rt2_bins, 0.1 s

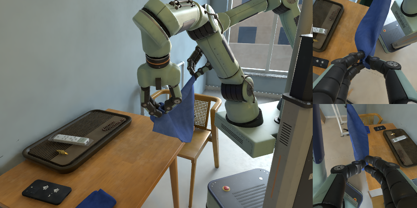R 120 408 1086, -35 61 -71, 87 50 1, 0, tips 0 -8 177, 15 9 178, -15 9 178. L -180 678 1088, 38 -14 -92, -34 -94 0, 0, tips 0 12 177, 15 -9 179, -15 -5 179. Camera -782 873 1384, 87 -26 -41, -30 -95 -4

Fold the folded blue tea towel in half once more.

0 128 128 128 128 128 128 255 128 128 128 128 128 128 128 128 128 128 128 128 128 128 128 255 128 128 128 128 128 128 128 128 128
